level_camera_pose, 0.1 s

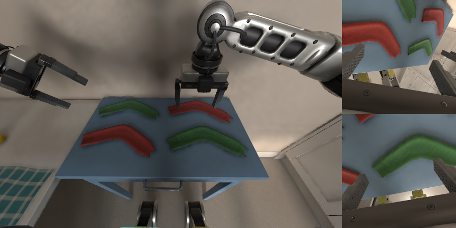R 82 256 276, 0 100 0, 100 0 -1, 110. L -290 215 275, 63 76 13, 75 -65 12, 110. Base. Head 0 48. Camera 555, 0 74 67, 100 0 0
R521564319500600500600500499110 L427554319563576513575435512110 B500500500 E500500

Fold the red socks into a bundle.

L435563322562578506575438523110 E501500
